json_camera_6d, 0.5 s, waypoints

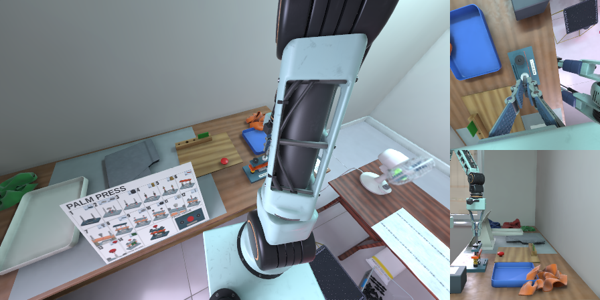R 202 -3 704, 0 63 78, 40 71 -58, 11. Base. Camera 736, 0 -63 -78
{"arm": {"position": [0.202, -0.003, 0.704], "rotation": [0.919, -0.306, 0.250, 0.395, 0.713, -0.580], "gripper": 0.011}, "base": [0.000, 0.000, 0.000]}

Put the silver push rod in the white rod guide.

{"arm": {"position": [0.202, 0.001, 0.709], "rotation": [0.921, -0.303, 0.244, 0.389, 0.713, -0.583], "gripper": 0.000}, "base": [0.000, 0.000, 0.000]}
